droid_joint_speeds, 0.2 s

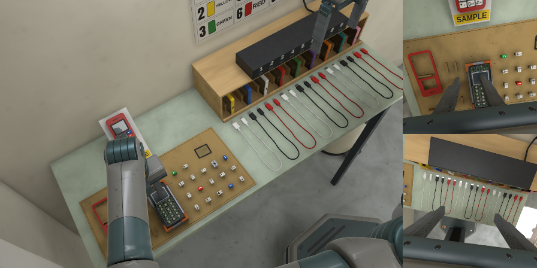R joints 115 29 -86 106 -65 98 -100, 515 -93 275, 0 0 -100, 0 -100 0, 128. L joints 97 73 -100 100 -88 87 22, 541 519 40, 0 -1 -100, -9 -100 1, 50. Torso joints 656. Base. Camera 155 559 904, 46 -27 -85, -60 -80 -7

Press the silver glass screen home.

[0.00, 0.00, 0.00, 0.01, 0.00, 0.00, 0.00, 0.00, 0.00, 0.00, 0.00, 0.01, 0.00, 0.00, 0.00, 0.61, 0.000, 0.000, 0.000, 0.00]
